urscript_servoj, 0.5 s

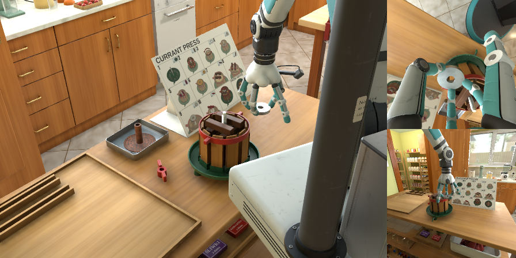R joints 11 29 114 -1 37 -98, 536 -93 200, 1 -1 -100, 5 100 -1, 50, tips 0 -33 146, 96 -31 142, 19 26 146, -20 28 146, -92 -30 144. Torso joints 830. Base. Camera -372 504 847, 77 -32 -56, -40 -92 -3
servoj([0.1925, 0.4998, 1.9838, -0.0087, 0.6496, -1.7088])
rq_move(174)
set_thumb([0.000, -0.033, 0.146])
set_index([0.096, -0.031, 0.142])
set_middle([0.019, 0.026, 0.146])
set_ring([-0.020, 0.028, 0.146])
set_little([-0.092, -0.030, 0.144])
set_torso([0.830])
set_base([0.000, 0.000, 0.0000])

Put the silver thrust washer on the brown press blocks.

servoj([-0.0310, 0.4183, 1.9602, 0.0025, 0.7590, -1.6812])
rq_move(198)
set_thumb([0.000, -0.021, 0.142])
set_index([0.094, -0.030, 0.144])
set_middle([0.013, 0.017, 0.143])
set_ring([-0.013, 0.019, 0.143])
set_little([-0.089, -0.029, 0.145])
